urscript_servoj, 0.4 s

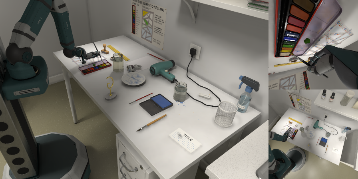R joints -40 39 137 -61 -127, 481 307 68, 98 20 -1, -15 71 -69, 3, tips 15 37 124, 24 54 126, 7 56 125. Torso joints 528. Base. Camera 255 -1044 717, 28 76 -58, 94 -34 1
servoj([-0.6995, 0.6805, 2.3910, -1.0673, -2.2194])
rq_move(247)
set_thumb([0.015, 0.037, 0.124])
set_index([0.024, 0.054, 0.126])
set_middle([0.007, 0.056, 0.125])
set_torso([0.528])
set_base([0.000, 0.000, 0.0000])

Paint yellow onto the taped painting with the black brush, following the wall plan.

servoj([-0.6874, 0.6525, 2.4028, -1.0503, -2.2186])
rq_move(255)
set_thumb([0.018, 0.052, 0.119])
set_index([0.022, 0.047, 0.122])
set_middle([0.006, 0.048, 0.122])
set_base([0.000, 0.000, -0.0002])
